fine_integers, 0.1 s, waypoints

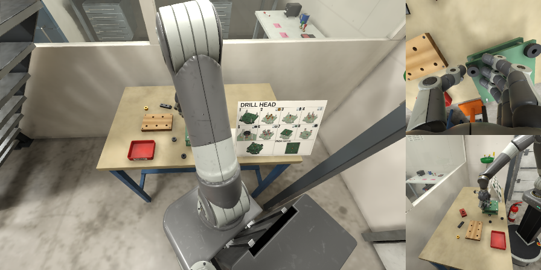R 528 -171 127, 0 0 -100, -84 -54 0, 31, tips 0 -28 176, 30 26 178, 0 27 178, -30 26 178. Base. Head -36 55. Camera -2 114 795, 46 -34 -82, -59 -81 0
52773,-17137,12657,-27496,15096,6,3130,0,-2805,17597,3034,2569,17795,0,2656,17799,-3034,2578,17769,0,0,0,-6294,9598

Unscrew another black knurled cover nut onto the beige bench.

52772,-17091,12677,-25362,18590,9,3149,0,-2664,17579,3034,2499,17723,0,2666,17793,-3034,2541,17748,3,0,3,-6236,9595
